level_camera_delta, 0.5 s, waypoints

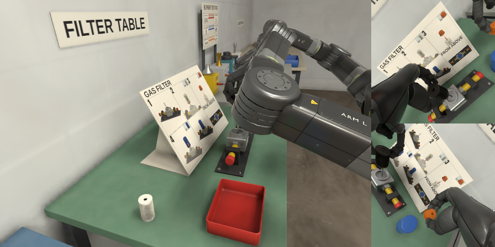R 238 257 939, 1 100 0, -100 1 -4, 19, tips 15 29 124, 23 62 126, 6 63 126, -10 43 56, -22 41 51. L 167 264 731, 0 100 -1, 85 0 -53, 27, tips 15 -24 124, 24 -67 126, 6 -66 125, -10 -41 57, -21 -40 52. Base. Camera 459, -2 42 91, 100 5 0

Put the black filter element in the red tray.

R500500500500499501485t501517495i498490497m500492497r500499500l500500500 L499488500501500500486t501484496i499509498m500507498r500498498l500499499 B500500500
